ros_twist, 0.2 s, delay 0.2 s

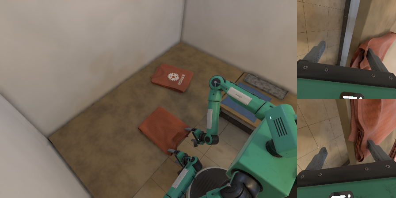R 463 -58 -17, 74 -2 -68, 68 -2 74, 99. L 452 158 -16, 74 0 -67, 67 -1 74, 99. Base. Camera 219 602 1242, 44 -44 -78, -73 -68 -3

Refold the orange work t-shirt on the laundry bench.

right_twist: {linear: {x: 0.001, y: 0.000, z: 0.017}, angular: {x: 0.02, y: 0.06, z: 0.00}}
right_gripper: {position: 0.099}
left_twist: {linear: {x: -0.004, y: -0.002, z: 0.016}, angular: {x: 0.00, y: 0.10, z: 0.00}}
left_gripper: {position: 0.099}
cmd_vel: {linear: {x: 0.000, y: 0.000}, angular: {z: 0.00}}
